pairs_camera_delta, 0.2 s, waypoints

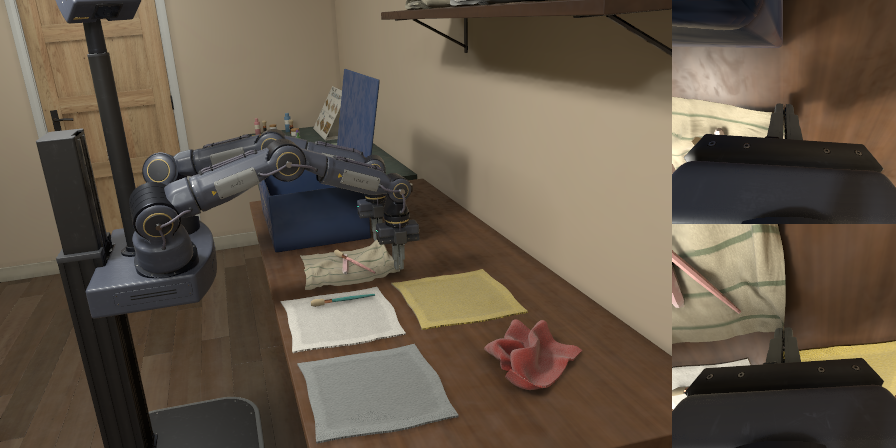R 176 113 1666, 7 94 33, 99 -11 9, 2. L 132 38 1886, 8 94 34, 99 -11 9, 2. Base. Camera 711, -8 -94 -33

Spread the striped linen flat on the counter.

R: position x=+2 y=+2 z=+1 rotation rx=+0.0 ry=-0.5 rz=-0.1 grip=-2 | L: position x=+1 y=+2 z=+1 rotation rx=+0.0 ry=-0.5 rz=-0.1 grip=-1
